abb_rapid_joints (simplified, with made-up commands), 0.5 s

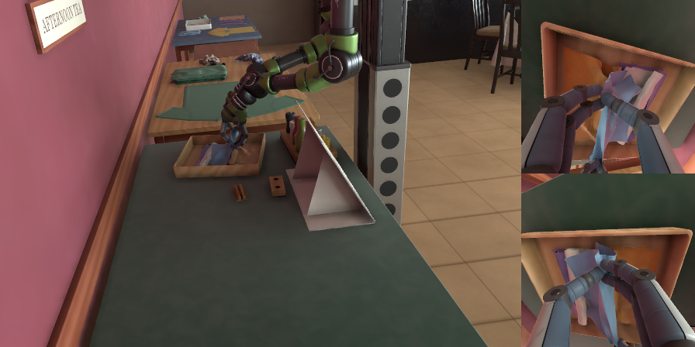R joints -7 -22 97 -23 -29 -148, 395 -206 85, 16 -1 -99, -98 14 -16, 0, tips 0 -14 144, 12 -2 144, -12 -3 145. L joints -45 -6 85 -43 -48 -117, 419 -17 95, 16 -1 -99, 99 -5 16, 0, tips 0 -1 143, 12 -16 144, -12 -11 147. Torso joints 840. Base. Camera 450 1635 743, -7 -90 -42, -99 11 -7
T_ROB_R: MoveAbsJ [-7.3,-22.4,97.1,-23.4,-28.5,-148.4], v10, fine, tool0;
T_ROB_R: g_MoveTo 0.0;
T_ROB_R: Set_thumb [0.0,-14.3,143.7];
T_ROB_R: Set_index [11.5,-2.1,144.3];
T_ROB_R: Set_middle [-11.5,-3.0,144.8];
T_ROB_L: MoveAbsJ [-45.0,-5.9,85.1,-43.5,-47.5,-116.9], v10, fine, tool0;
T_ROB_L: g_MoveTo 0.0;
T_ROB_L: Set_thumb [0.0,-0.7,142.7];
T_ROB_L: Set_index [11.5,-16.5,143.9];
T_ROB_L: Set_middle [-11.5,-10.5,146.6];
Set_torso [840.3];
Set_base [0.0,0.0,0.0];

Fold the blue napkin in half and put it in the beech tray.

T_ROB_R: MoveAbsJ [-7.7,-20.8,92.8,-22.8,-29.5,-147.8], v50, fine, tool0;
T_ROB_R: Set_thumb [0.0,-0.5,137.9];
T_ROB_R: Set_index [11.5,-10.9,139.5];
T_ROB_R: Set_middle [-11.5,-14.0,139.2];
T_ROB_L: MoveAbsJ [-44.3,-4.9,82.0,-40.2,-47.2,-118.5], v40, fine, tool0;
T_ROB_L: Set_thumb [0.0,-14.3,134.7];
T_ROB_L: Set_index [11.5,-12.5,142.9];
T_ROB_L: Set_middle [-11.5,6.4,139.4];
